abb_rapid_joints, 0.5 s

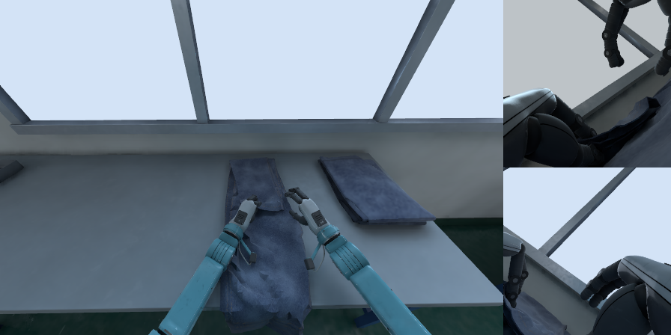R joints 4 25 -21 107 -6 1 29, 526 -135 80, 75 39 -54, 49 22 84, 51, tips 15 14 124, 21 80 125, 4 80 125. L joints 12 -4 -25 83 -12 6 12, 560 -22 30, 74 -38 -55, -50 22 -84, 0, tips 15 -39 126, 23 -52 126, 5 -51 126. Torso joints 286. Base. Head 0 40. Camera 161 0 551, 77 0 -64, 0 -100 0
T_ROB_R: MoveAbsJ [4.4,24.9,-20.9,107.0,-5.9,1.2,29.2], vmax, fine, tool0;
T_ROB_R: g_MoveTo 51.4;
T_ROB_R: Set_thumb [15.2,13.8,124.2];
T_ROB_R: Set_index [21.1,79.9,125.3];
T_ROB_R: Set_middle [4.4,80.4,125.1];
T_ROB_L: MoveAbsJ [12.4,-3.9,-24.8,82.5,-11.8,6.0,11.5], vmax, fine, tool0;
T_ROB_L: g_MoveTo 0.0;
T_ROB_L: Set_thumb [14.7,-38.7,125.8];
T_ROB_L: Set_index [22.7,-51.5,126.1];
T_ROB_L: Set_middle [4.6,-51.5,126.1];
Set_torso [286.4];
Set_base [0.0,0.0,0.0];
Set_head [0.0,40.0];

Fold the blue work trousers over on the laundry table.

T_ROB_R: g_MoveTo 51.8;
T_ROB_R: Set_thumb [15.3,13.8,124.2];
T_ROB_R: Set_index [21.0,79.5,125.3];
T_ROB_R: Set_middle [4.4,80.5,125.1];
T_ROB_L: MoveAbsJ [13.5,-4.0,-25.2,83.7,-11.5,3.7,11.8], vmax, fine, tool0;
T_ROB_L: g_MoveTo 5.7;
T_ROB_L: Set_thumb [15.5,-37.5,123.9];
T_ROB_L: Set_index [21.4,-58.1,125.7];
T_ROB_L: Set_middle [4.2,-56.8,125.1];
Set_base [-0.1,0.0,0.0];
